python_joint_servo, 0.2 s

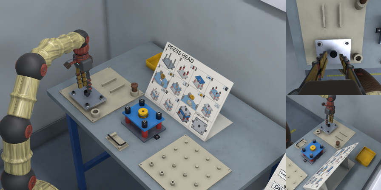R joints -20 16 22 75 0 67 32, 623 217 87, 0 0 -100, -20 -98 0, 46. Torso joints 49. Base. Camera -514 -1050 1470, 59 47 -65, 62 -79 -1
arm.servo_j([-0.350, 0.271, 0.381, 1.317, -0.002, 1.166, 0.554])
arm.gripper.move(0.046)
torso.move(0.049)
base.move(0.000, 0.000, 0.000)

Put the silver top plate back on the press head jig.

arm.servo_j([-0.348, 0.269, 0.382, 1.319, -0.002, 1.166, 0.553])
